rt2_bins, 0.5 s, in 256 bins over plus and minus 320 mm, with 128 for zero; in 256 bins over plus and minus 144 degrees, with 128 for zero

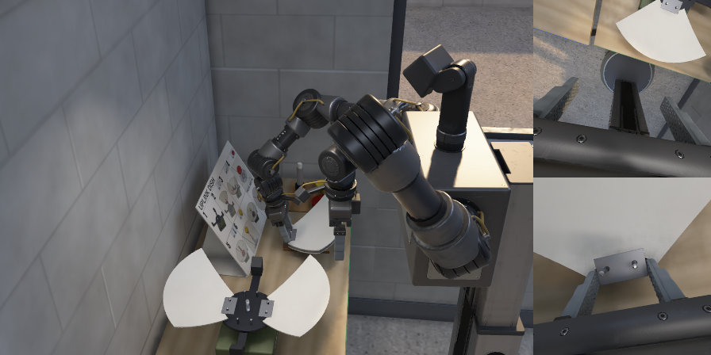R 439 -433 52, -29 2 -96, 8 100 0, 64. L 299 125 470, 0 0 -100, 0 -100 0, 110. Base. Camera 362 1243 1351, 7 -84 -54, -100 -6 -3

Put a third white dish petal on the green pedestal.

0 128 128 144 128 128 128 131 128 128 128 128 128 128 0 128 128 128
